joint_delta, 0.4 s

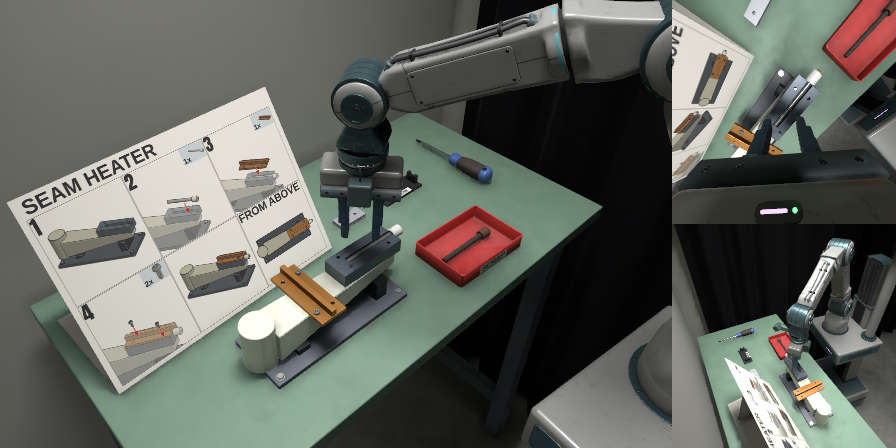R joints -32 21 7 92 -3 67 81, 463 307 145, 0 0 -100, -66 -75 0, 34. Torso joints 429. Camera -62 712 730, 62 -43 -66, -57 -82 -1

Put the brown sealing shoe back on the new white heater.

R478578588393447540198500
